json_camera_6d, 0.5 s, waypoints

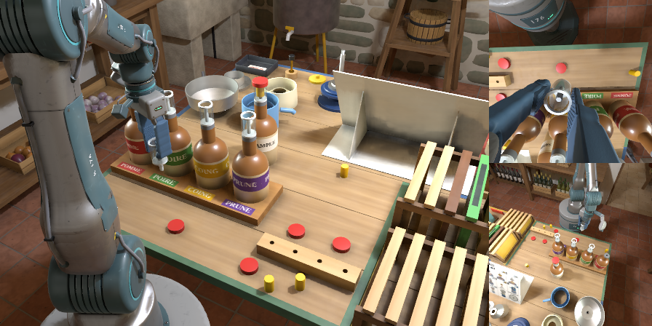R -211 -40 1036, 5 79 61, -67 -42 61, 34. Base. Camera 829, -4 -79 -61
{"arm": {"position": [-0.211, -0.040, 1.036], "rotation": [-0.743, 0.437, -0.507, -0.667, -0.423, 0.613], "gripper": 0.034}, "base": [0.000, 0.000, 0.000]}

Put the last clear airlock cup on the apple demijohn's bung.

{"arm": {"position": [-0.283, -0.190, 1.157], "rotation": [-0.743, 0.433, -0.510, -0.668, -0.432, 0.606], "gripper": 0.024}, "base": [0.000, 0.000, 0.000]}
